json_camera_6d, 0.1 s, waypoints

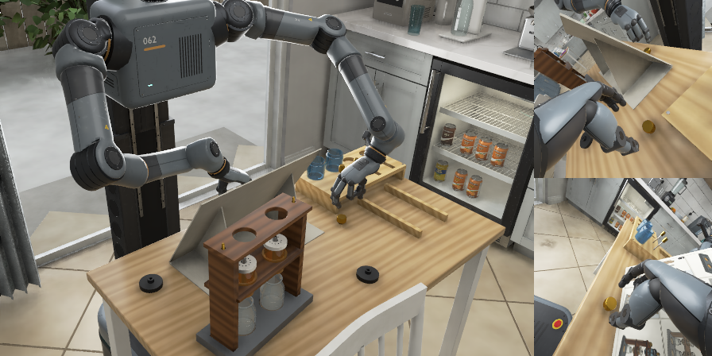R -96 66 1586, -3 86 51, 84 -25 48, 33, tips 17 12 124, 27 80 125, 6 44 75, -13 40 67. L 239 59 1563, -3 86 50, 86 -23 45, 69, tips 16 -4 124, 27 -89 125, 6 -90 125, -13 -40 66. Base. Camera 937, 3 -86 -51
{"right": {"position": [-0.096, 0.066, 1.586], "rotation": [-0.545, -0.439, 0.714, 0.838, -0.252, 0.484], "gripper": 0.033, "thumb": [0.017, 0.012, 0.124], "index": [0.027, 0.080, 0.125], "middle": [0.006, 0.044, 0.075], "ring": [-0.013, 0.040, 0.067]}, "left": {"position": [0.239, 0.059, 1.563], "rotation": [-0.502, -0.451, 0.738, 0.864, -0.227, 0.449], "gripper": 0.069, "thumb": [0.016, -0.004, 0.124], "index": [0.027, -0.089, 0.125], "middle": [0.006, -0.090, 0.125], "ring": [-0.013, -0.040, 0.066]}, "base": [0.000, 0.000, 0.000]}

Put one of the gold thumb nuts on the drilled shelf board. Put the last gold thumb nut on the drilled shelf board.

{"right": {"position": [-0.091, 0.066, 1.588], "rotation": [-0.538, -0.443, 0.717, 0.842, -0.255, 0.475], "gripper": 0.034, "thumb": [0.017, 0.012, 0.124], "index": [0.027, 0.080, 0.125], "middle": [0.006, 0.043, 0.075], "ring": [-0.013, 0.040, 0.067]}, "left": {"position": [0.231, 0.074, 1.583], "rotation": [-0.534, -0.439, 0.723, 0.845, -0.246, 0.474], "gripper": 0.069, "thumb": [0.016, -0.005, 0.124], "index": [0.027, -0.089, 0.125], "middle": [0.006, -0.090, 0.125], "ring": [-0.013, -0.040, 0.066]}, "base": [0.000, 0.000, 0.000]}
